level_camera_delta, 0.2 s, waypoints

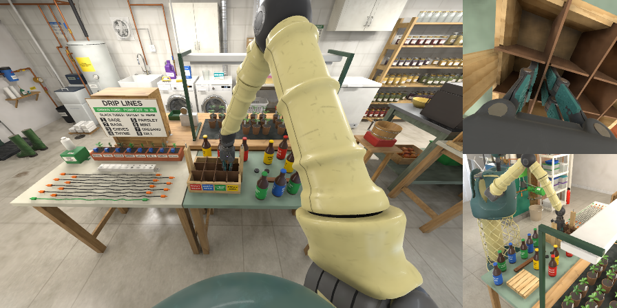R -22 628 652, -1 100 0, -100 -1 3, 18. Base. Camera 1515, 0 62 78, 100 0 0

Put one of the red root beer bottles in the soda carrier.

R500469501500508500501 B500500500
